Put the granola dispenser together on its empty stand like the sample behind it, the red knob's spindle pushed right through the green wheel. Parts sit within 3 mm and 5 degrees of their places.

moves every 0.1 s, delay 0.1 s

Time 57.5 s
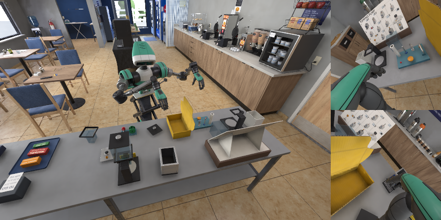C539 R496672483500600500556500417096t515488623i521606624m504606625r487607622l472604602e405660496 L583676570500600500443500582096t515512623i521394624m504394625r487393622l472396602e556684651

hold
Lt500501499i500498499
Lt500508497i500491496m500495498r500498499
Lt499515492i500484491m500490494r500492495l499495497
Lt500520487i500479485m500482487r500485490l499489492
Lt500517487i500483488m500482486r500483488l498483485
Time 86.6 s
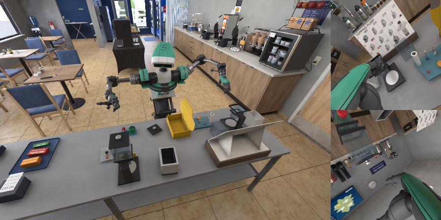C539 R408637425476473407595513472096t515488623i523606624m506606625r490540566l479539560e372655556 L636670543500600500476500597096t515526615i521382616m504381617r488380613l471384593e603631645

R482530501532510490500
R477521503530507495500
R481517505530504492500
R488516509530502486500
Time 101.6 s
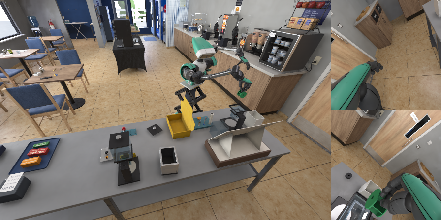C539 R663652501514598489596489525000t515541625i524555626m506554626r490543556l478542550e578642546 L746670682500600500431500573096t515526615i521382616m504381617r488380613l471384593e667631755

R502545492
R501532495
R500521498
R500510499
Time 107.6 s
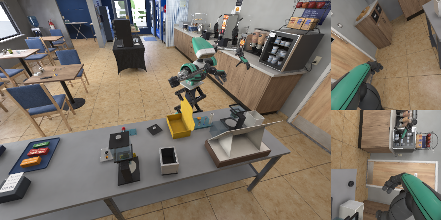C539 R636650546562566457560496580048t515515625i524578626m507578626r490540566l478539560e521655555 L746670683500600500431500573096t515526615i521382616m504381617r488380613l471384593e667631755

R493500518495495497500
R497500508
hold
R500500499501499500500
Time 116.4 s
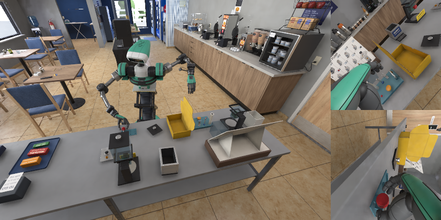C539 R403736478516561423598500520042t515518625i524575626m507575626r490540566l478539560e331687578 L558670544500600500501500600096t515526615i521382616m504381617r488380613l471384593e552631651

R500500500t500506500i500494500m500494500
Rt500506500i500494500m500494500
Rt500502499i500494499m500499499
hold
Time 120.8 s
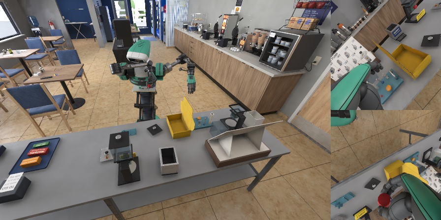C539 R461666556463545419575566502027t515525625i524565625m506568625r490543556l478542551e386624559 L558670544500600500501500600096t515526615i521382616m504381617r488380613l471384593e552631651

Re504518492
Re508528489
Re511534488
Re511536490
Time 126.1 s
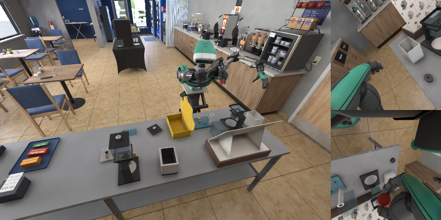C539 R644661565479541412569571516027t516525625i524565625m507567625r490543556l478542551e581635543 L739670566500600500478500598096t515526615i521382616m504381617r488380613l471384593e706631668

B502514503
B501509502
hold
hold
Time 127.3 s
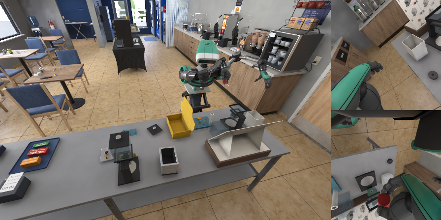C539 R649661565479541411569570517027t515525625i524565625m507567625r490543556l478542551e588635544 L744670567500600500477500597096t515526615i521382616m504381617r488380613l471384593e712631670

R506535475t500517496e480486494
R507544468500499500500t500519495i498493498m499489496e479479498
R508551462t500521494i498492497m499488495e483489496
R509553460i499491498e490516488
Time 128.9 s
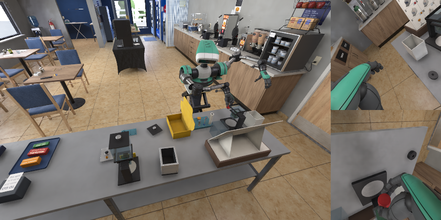C539 R658710527480542411568571518027t514524625i523565625m506567625r490543556l478542551e576665534 L744670567500600500477500597096t515526615i521382616m504381617r488380613l471384593e712631670

R499500499499500500500
R499502497497499499500
R499503496496498499500
R500503495496498499500
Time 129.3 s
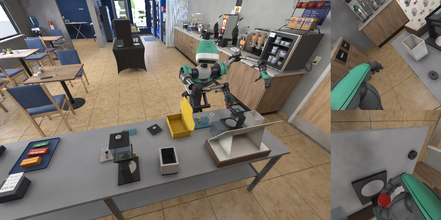C539 R658711527481539410569571517027t514524625i523565625m506567625r490543556l478542551e576665534 L744670567500600500477500597096t515526615i521382616m504381617r488380613l471384593e712631670

R501501495497499499500
R501500494
R502500494
R502500494
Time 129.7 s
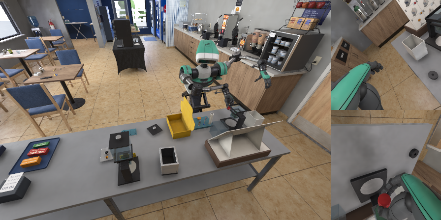C539 R658711524483537408569571515027t514524625i523565625m506567625r490543556l478542551e575665534 L744670567500600500477500597096t515526615i521382616m504381617r488380613l471384593e712631670

R501500495
R500500495
R501500495
R501500495
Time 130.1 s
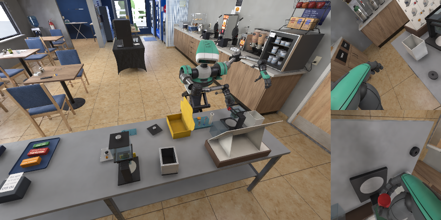C539 R659712522483537408569571515027t514524625i523565625m506567625r490543556l478542551e575665534 L744670567500600500477500597096t515526615i521382616m504381617r488380613l471384593e712631670

R502500495
R501500494
R501499494
R501499494
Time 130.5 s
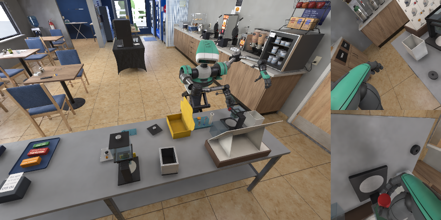C539 R660712520483537409569571515027t515524625i523565625m506567625r490543556l478542551e574665534 L744670567500600500477500597096t515526615i521382616m504381617r488380613l471384593e712631670

R502499494
R502499495
R502499495
R501499495
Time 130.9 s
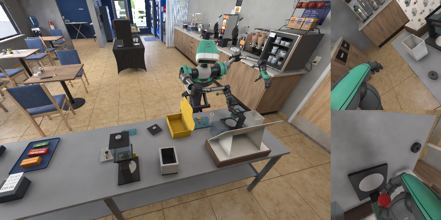C539 R660711517483537409569571515027t515524625i523565625m506567625r490543556l478542551e574665534 L744670567500600500477500597096t515526615i521382616m504381617r488380613l471384593e712631670

R501500494
R500500494
R501500495
R501500495
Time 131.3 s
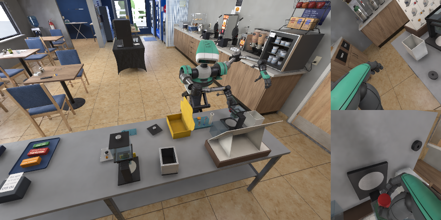C539 R661712515483537408569571515027t515524625i523565625m506567625r490543556l478542551e574665534 L744670567500600500477500597096t515526615i521382616m504381617r488380613l471384593e712631670

R501499495
R501499495t500516496i500495499
R502499495
R502499494
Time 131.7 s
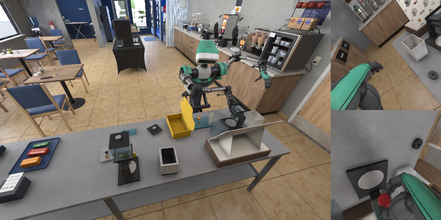C539 R661711513483537409569571515027t514524625i523565625m506567625r490543556l478542551e574665534 L744670567500600500477500597096t515526615i521382616m504381617r488380613l471384593e712631670

R501499494
R501499495
hold
hold
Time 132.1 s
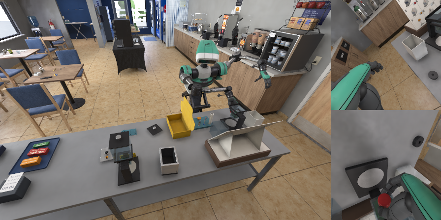C539 R662711511483537409569571515027t514524625i524565625m506567625r490543556l478542551e574665534 L744670567500600500477500597096t515526615i521382616m504381617r488380613l471384593e712631670

hold
R500500500t500510498i499497499m500494498
Rt500502500i500499500m500499500
Rt500499500i500501500m500501500
Rt500499500i500502500m500501500
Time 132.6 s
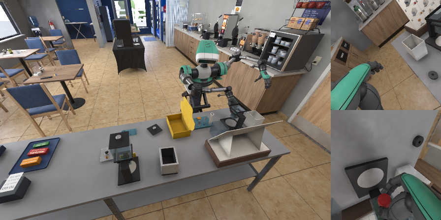C539 R662711510483537408569571515028t514523625i524566626m506568625r490543556l478542551e574665534 L744670567500600500477500597096t515526615i521382616m504381617r488380613l471384593e712631670

Rt500498500i500502500m500502500
Rt500498500i500503500m500502500
Rt500494500i500509500m500507500r500499502l500499502
Rt500494500i500509500m500507500r500499504l500499503
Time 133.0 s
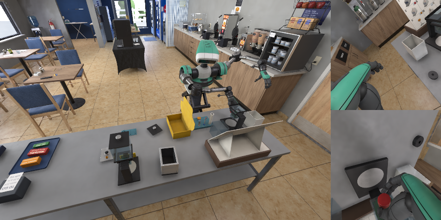C539 R662711510483537408569571515033t514521625i524569626m506570625r490543556l478542551e574665534 L744670567500600500477500597096t515526615i521382616m504381617r488380613l471384593e712631670

Ri500507500r501497505l501498506
Rt501498500r500499506l501499504
Rl500500503
Rt501500500r500501503l500500502
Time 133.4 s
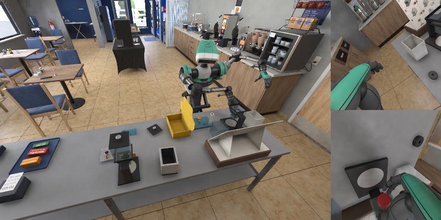C539 R662711510483537408569571515046t515516625i524577626m506577625r490540563l478540556e574665534 L744670567500600500477500597096t515526615i521382616m504381617r488380613l471384593e712631670

Rr500500502 Le502504500
Rr500500502 Le506513500
Rl501500501 Le509521500
Rr500500501 Le510524499
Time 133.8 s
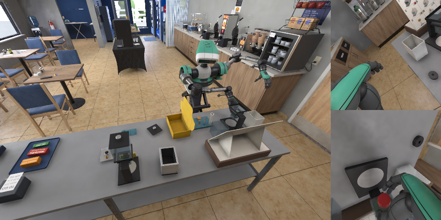C539 R662711510483537408569571516046t515516625i524577626m506577625r490540565l478540558e574665534 L744670567500600500477500597096t515526615i521382616m504381617r488380613l471384593e713633670

Le509524499
Rl500499501 Le509523497
Lt500499500i500499499l500501501e508522496
L494500495t500495503i500503503m500505503r500504503l500504503
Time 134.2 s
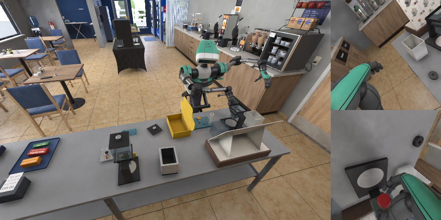C539 R662711510483537408569571516046t515516625i524577626m506577625r490540566l479539559e574665534 L744670567500600500477500597096t515526615i521382616m504381617r488380613l471384593e717643669

L484501488i500503503e507507491
L471502477i500504503e510503486
L460504468t500498501i500501500m499500500e515504476
L452505461t500494502i500503501m500501500
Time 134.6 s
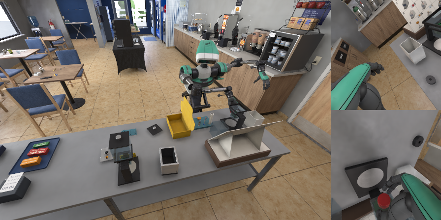C539 R662711511483537408569571515046t515516625i524577626m506577625r490540566l479539560e574665534 L736671561500600500477500597096t515521618i521385619m504385620r488384616l471388597e720647666

L448505457t500500499i500501500m500500501
L447505455t500499500i500502501m500501500
L446505454500501500500t500503499i500499500m500499500
L445505454t500499501i500499500m500501500
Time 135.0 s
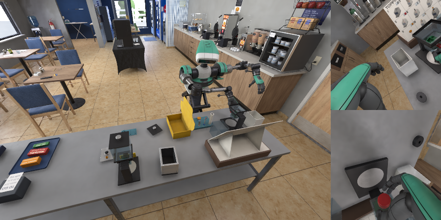C539 R662711511483537408569571515046t515516625i524577626m506577625r490540566l479539560e574665534 L715673543500600500477500597096t515519619i521387619m504386620r488384616l471388597e728650649

L445506454t500502499m500499500
R498500507 L445507453
R496500518 L444506452e487518422
R491499526500501499500 L443505452t500501500
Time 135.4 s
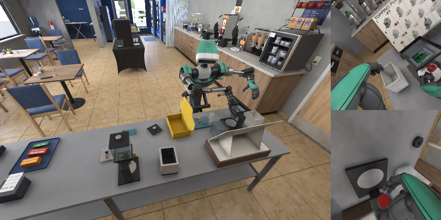C539 R662711512483537409569571516046t515516625i524577626m506577625r490540566l479539560e574665534 L693676524500600501478499597096t515520618i521385619m504385620r488384616l471388597e731661617

R485495529501503498500 L445503452
R473488529503508494500e487497495 L446504453
R461480529504515490500 L446505455
R451472522505519487500 L446508457499501500500e462498452
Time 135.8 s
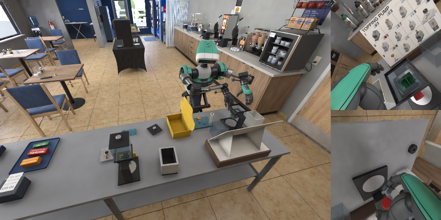C539 R654709524479540411574566512046t515516625i524577626m506577625r490540566l479539560e572665533 L670677505500600501478499597096t515521618i521386619m504385620r488384616l471388596e720665588

R445465512506522485500 L446511457
R441462500506523485500 L447515457
R439463491506523485500e445495497 L447520457
R439463485506521486500e439483501 L448523458
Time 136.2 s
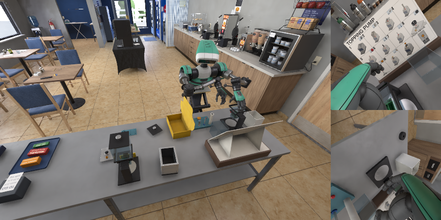C539 R631695529465553423587548493046t515516625i524577626m506577625r490540566l479539560e556664530 L648682487500600501478499598096t515521618i521386619m504385620r488384616l471388596e703664569

R439462484506520486500e437481507 L449527458
R440461484506521486500e435479513 L453530461
R440460484506523485500e435481520 L459530465
R439459483507524484500e436483528 L469526473
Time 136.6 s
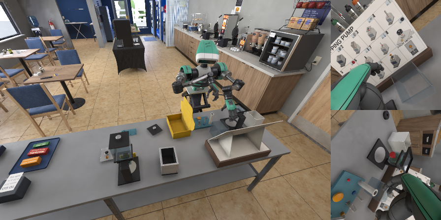C539 R606681523458567439591531471046t515516625i524577626m506577625r490540566l479539560e530658532 L628693471500600501478499598096t515521618i521386619m504385620r488384616l471388596e681665558

R438459482507523484500 L479519481
R438459481506522484500 L489512489
R438459482506522484500
R438461482507523484500
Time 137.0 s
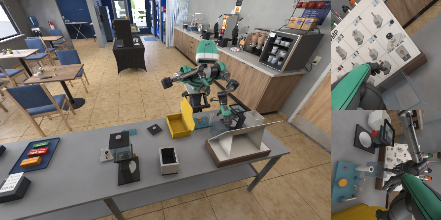C539 R581665516459582459583514446046t515516625i524577626m506577625r490540566l479539560e505653545 L620700464500600501478499598096t515521618i521386619m504385620r488384616l471388596e667665555

R438465483507523484500
R437475482507523484500 L501500500500501500500
R436485481506523483500
R436500479507524483500
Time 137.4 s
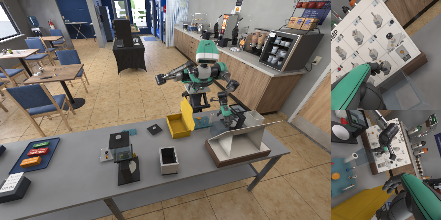C539 R556653510470593480564503423046t515516625i524577626m506577625r490540566l479539560e490653562 L620701464500600500479500598096t515521618i521386619m504385620r488384616l471388596e667665555

R438514478507524483500
R445526479506522484500
R453533482505520486500
R465532486504515489500
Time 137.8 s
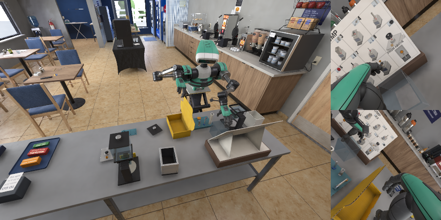C539 R533660502490599495536499407046t515516625i524577626m506577625r490540566l479539560e481653581 L620701464500600500479500598096t515521618i521386619m504385620r488384616l471388596e667665555

R476526490503511492500
R486516494501506495500
hold
hold
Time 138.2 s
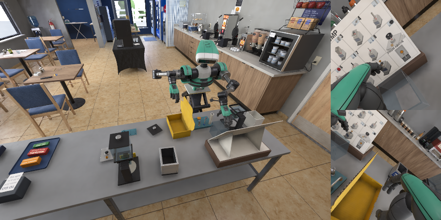C539 R524670498500600500523500403046t515516625i524577626m506577625r490540566l479539560e479652591 L620701464500600500479500598096t515521618i521386619m504385620r488384616l471388596e667665555

hold
hold
hold
L500508499
L500516498
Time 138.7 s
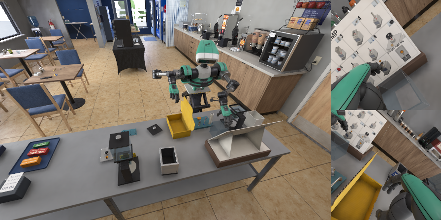C539 R524670498500600500523499403046t515516625i524577626m506577625r490540566l479539560e479651591 L620701464500600500479500598096t515521618i521386619m504385620r488384616l471388596e667665555

L500521497
R500500500 L500519498
L499518499
L500515500t500498501i500503502m500503502r500503502l500504503
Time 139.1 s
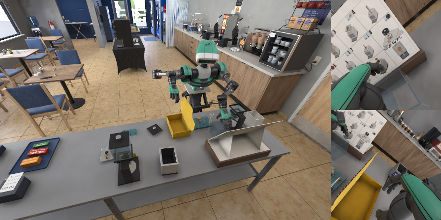C539 R524670498500600499523499403046t515516625i524577626m506577625r490540566l479539560e479651591 L620708463500600501479499598096t515521618i521386619m504385620r488384616l471388596e666669555

L500510500t500496502i500505503m500505503r500505503l501506505
L500504500i500506503m500505503r500505503
L500501500t500495503i500506503m500505503r500505503l500505503
Li500505502m500505502r500505503l500505503
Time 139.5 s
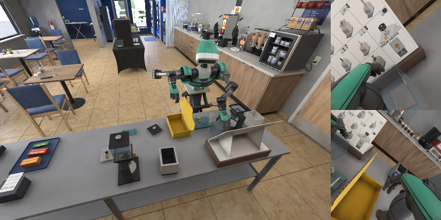C539 R524670498500600499523499403046t515516625i524577626m506577625r490540566l479539560e479651591 L620712463500600500479500598096t515518620i521390622m504389623r488389619l472393600e666671555

Li500504502m500505502r500505502
Lt500501499i500500501m500505501r500506501l500501501
Li500498499m500504500r500505500
Lm500505500r500504500l500501500
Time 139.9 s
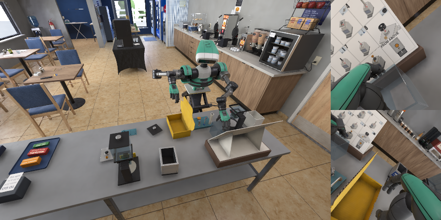C539 R524670498500600499523499403046t515516625i524577626m506577625r490540566l479539560e479651591 L620712463500600500479500598096t515516621i521392623m504395625r488395622l472397603e666671555

Lm500505500r500504500l500503502
Lm500505500r500505500l500501500
Lt500496501i500503501m500500501r500503500l500502501
Lt500490503i500505501m500500501r500501500l500502501
